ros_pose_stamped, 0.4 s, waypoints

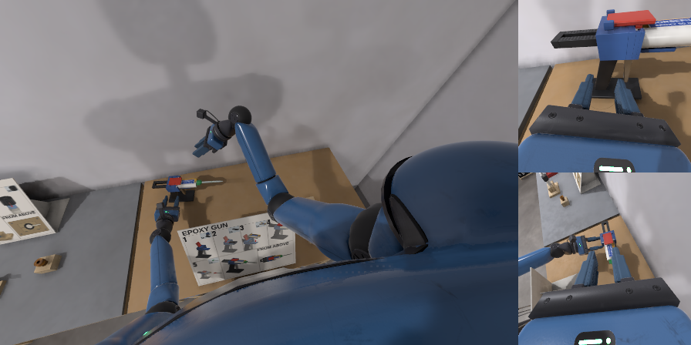R 623 2 367, 25 72 -64, 92 -38 -6, 28. L 638 208 79, 92 -19 -34, -29 -92 -27, 40. Base. Camera 96 -28 903, 52 -22 -82, -39 -92 0
right_pose: {position: {x: 0.6230, y: 0.0022, z: 0.3673}, orientation: {x: -0.759, y: -0.496, z: -0.335, w: 0.257}}
right_gripper: {position: 0.0284}
left_pose: {position: {x: 0.6380, y: 0.2077, z: 0.0788}, orientation: {x: -0.794, y: 0.201, z: -0.573, w: 0.023}}
left_gripper: {position: 0.0403}
base: {forward: 0.0000, left: 0.0000, turn_left: 0.000}

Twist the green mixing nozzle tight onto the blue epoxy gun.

right_pose: {position: {x: 0.6230, y: 0.0023, z: 0.3673}, orientation: {x: -0.759, y: -0.497, z: -0.333, w: 0.257}}
left_pose: {position: {x: 0.5956, y: 0.2162, z: 0.0941}, orientation: {x: -0.793, y: 0.200, z: -0.575, w: 0.021}}
left_gripper: {position: 0.0703}
base: {forward: 0.0000, left: 0.0002, turn_left: -0.001}
